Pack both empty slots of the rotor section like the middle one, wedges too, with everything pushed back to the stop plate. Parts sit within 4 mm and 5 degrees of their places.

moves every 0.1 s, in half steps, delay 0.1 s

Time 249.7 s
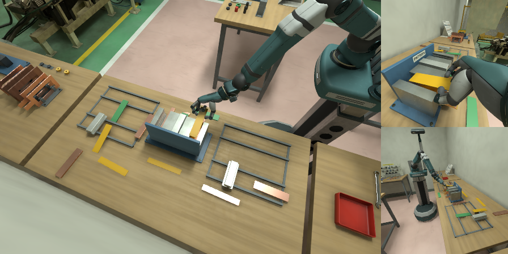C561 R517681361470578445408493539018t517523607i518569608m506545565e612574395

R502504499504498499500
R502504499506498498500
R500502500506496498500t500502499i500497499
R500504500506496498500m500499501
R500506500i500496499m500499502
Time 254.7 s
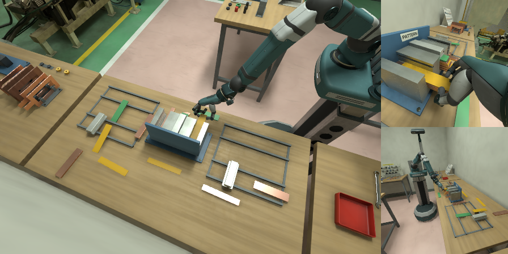C561 R519694368479585451408499538018t517523607i517568608m506544571e608579397

R489500474494500502500
R490500476
R492500482496500501500
R494500487
R495500491
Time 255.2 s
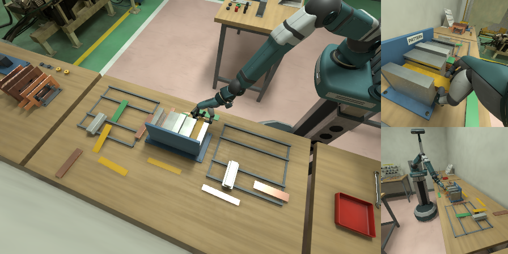C561 R517693362478583448408499538018t517523607i517568608m506544568e608581395

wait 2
Rt500502499m500500499
Rt500503499i500496499m500500498
Rt500502499i500497499
Rt500501500i500499500m500500501
Rt500499500i500501500
Rt500496501i500503500
R500502500t499494501i499506500
R501502502t498490502i499510500m500500503
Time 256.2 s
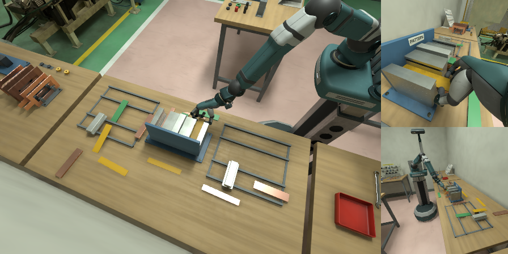C561 R517693362478582448408499538020t516522607i517569608m506544568e608582394

Rt499494500m500500504
Rt500498499m500500504
Rm500500503
Rm500500502
hold
R503496503t501504499i501495500m500500501
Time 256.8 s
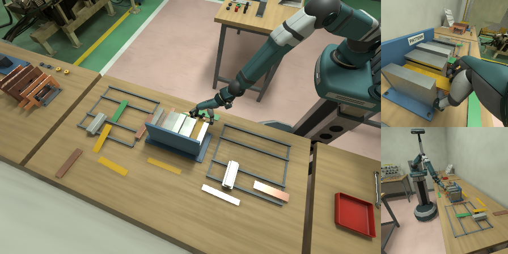C561 R517694362478582448408499538032t516515608i516579608m506544573e608582394

R508484512502500499500t501505499
R513468521506498500500
R517454507514488497500t500503500
R518448484522478495500t500502499i500498499m500500499
R519458468525472494500t500502500i500498500m499500500
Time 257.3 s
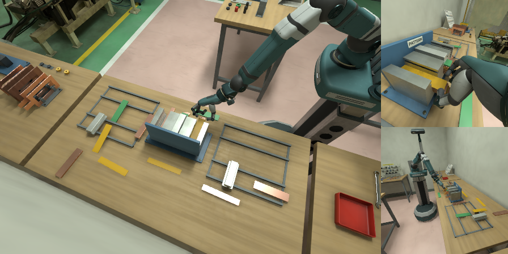C561 R519688364480585451406498535025t516519607i517574608m506544574e610576396

R518474467525472494500t500500499i500498499m500500499
R518488467525472492500t501501500i500499500m500500501
R518490467525470492500t500500499i500498500m501500500
R520492466523470494500t500503500i500496499m500500497
R523494467523468494500t500500501i499500500m500500501
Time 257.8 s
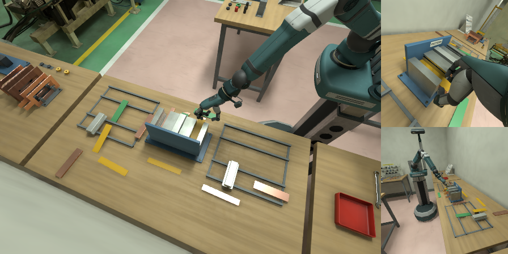C561 R524682357496595468401499510021t517521606i517572607m506544574e615571393

R522496470522468495500t500500501m500500501
R521496468522468495500i500502501
R522496470521468493500
R522494470521468493500
R522496470519468494500
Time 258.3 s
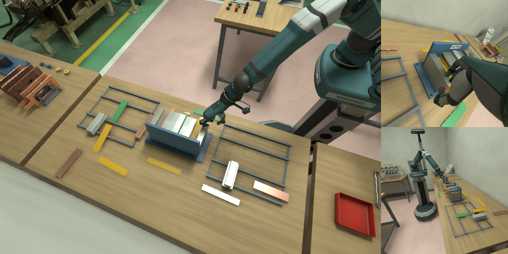C561 R530681350507599488402504482021t517522607i517572608m506544574e617570389

R522496470520468496500
R524498471519466494500
R524496471519466494500
R525496473517466494500
R525496473517466494500
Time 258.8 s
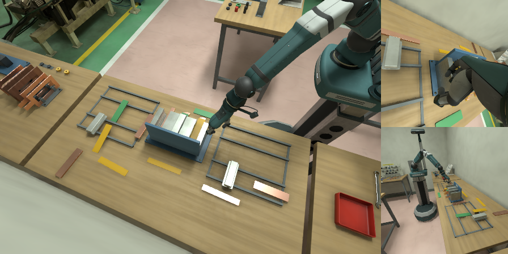C561 R536680344512599509412515456021t517522607i517572608m506544574e618571384

R525498473517466494500
R525498473517466494500
R525498473515466495500
R525496475515466495500
R525496475515466495500
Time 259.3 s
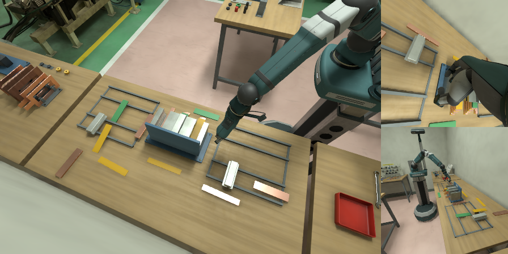C561 R542679338511596527430527434021t517522607i517572608m506544574e619572380

R526496477515464493500
R526498477515464493500
R526498477515464493500
R528498476513464494500
R527496479513464494500
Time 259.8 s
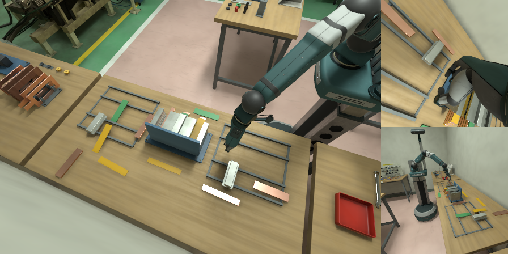C561 R549678332505590542455540420021t517522607i517572608m506544574e621574375

R527498480513464494500
R527498480513464494500
R527498480512464492500
R527496480510466492500
R527496480510464492500
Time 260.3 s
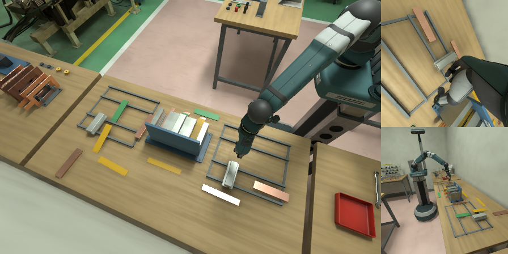C561 R555678327495585552485551415021t517522607i517572608m506544574e622576370

R528496482510464492500
R530498482510464492500
R528498484510464492500
R528498484510464491500
R528496484510464491500
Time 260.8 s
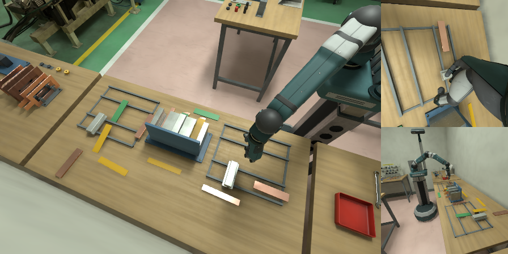C561 R562677323482581556516558420021t517522607i517572608m506544574e624578366

R528498484508464491500
R528496484508464491500
R527496487507464489500
R529496486507464489500
R530498488507464489500
